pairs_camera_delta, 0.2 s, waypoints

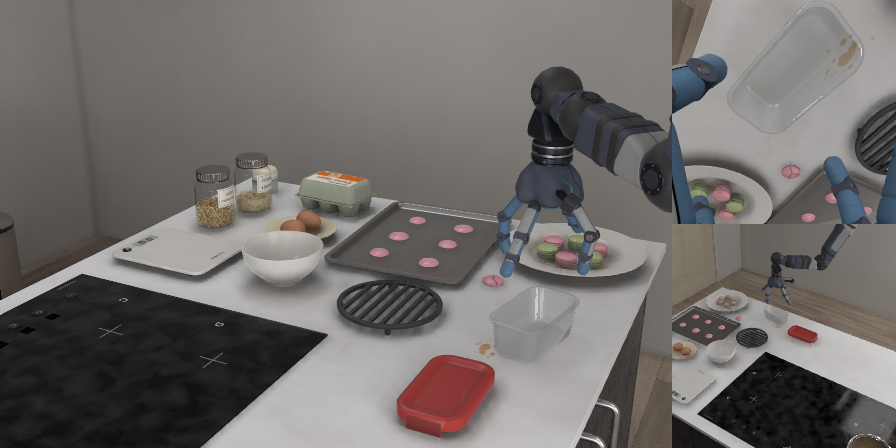R 316 48 1303, 1 94 35, -76 -22 61, 110, tips 0 -63 147, 113 0 131, 0 63 147, -113 0 131. Base. Camera 651, -1 -94 -35

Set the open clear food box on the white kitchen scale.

position x=-1 y=+0 z=+0 rotation rx=+0.1 ry=+0.0 rz=-0.1 grip=+1 thumb thumb_x=+0 thumb_y=+0 thumb_z=+0 index index_x=+2 index_y=+0 index_z=-1 middle middle_x=+0 middle_y=+1 middle_z=+0 ring ring_x=-2 ring_y=+0 ring_z=-1 | base forward=+5 left=-6 turn_left=-0.5
